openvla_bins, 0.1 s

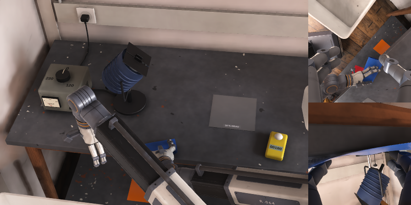R 0 162 1825, -22 -35 91, -97 14 -18, 104, tips 0 -61 146, 12 60 147, -12 60 147. L -192 160 1531, 5 68 73, -44 -64 63, 70, tips 0 45 145, 12 -43 147, -12 -43 147. Camera 1453, -6 -69 -73

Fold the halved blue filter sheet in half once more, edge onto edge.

128 128 128 128 128 128 219 128 126 128 128 129 128 128 129 128 128 128 128 128 128 128 142 128 128 128 128 128 128 128 128 128
